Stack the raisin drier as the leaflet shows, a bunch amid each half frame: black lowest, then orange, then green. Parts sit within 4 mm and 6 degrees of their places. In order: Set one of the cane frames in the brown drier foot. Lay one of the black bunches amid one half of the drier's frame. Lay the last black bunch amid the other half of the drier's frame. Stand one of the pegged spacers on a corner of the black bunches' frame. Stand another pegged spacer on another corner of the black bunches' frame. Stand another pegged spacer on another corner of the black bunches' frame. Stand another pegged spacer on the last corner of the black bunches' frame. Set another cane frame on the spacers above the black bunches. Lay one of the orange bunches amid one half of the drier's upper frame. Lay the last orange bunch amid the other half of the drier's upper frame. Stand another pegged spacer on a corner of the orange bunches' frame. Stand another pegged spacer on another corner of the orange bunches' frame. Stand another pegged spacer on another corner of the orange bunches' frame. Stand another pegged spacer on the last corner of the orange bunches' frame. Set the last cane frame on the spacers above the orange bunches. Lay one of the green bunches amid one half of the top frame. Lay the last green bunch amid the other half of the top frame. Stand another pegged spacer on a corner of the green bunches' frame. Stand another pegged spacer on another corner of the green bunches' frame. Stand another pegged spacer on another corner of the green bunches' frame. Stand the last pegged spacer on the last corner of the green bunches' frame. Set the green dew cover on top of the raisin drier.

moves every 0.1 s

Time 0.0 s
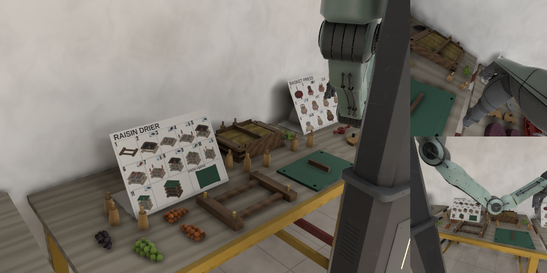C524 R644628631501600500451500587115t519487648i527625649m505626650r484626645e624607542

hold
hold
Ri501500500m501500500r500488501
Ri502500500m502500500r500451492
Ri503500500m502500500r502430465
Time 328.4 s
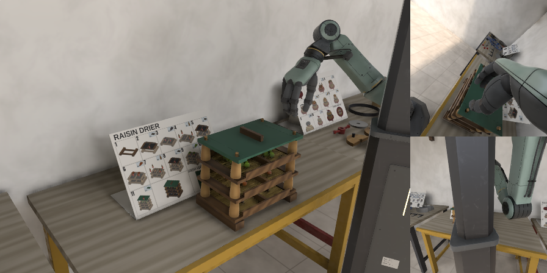C524 R579605539499600498421498438048t519522649i531590650m509589650r487548579e663599537

hold
hold
hold
hold
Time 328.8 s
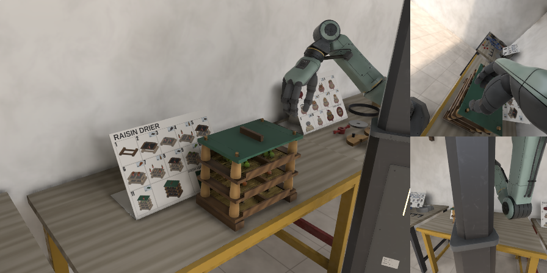C524 R579605539499600498421498438048t519522649i531590650m509589650r487548579e663599537

done
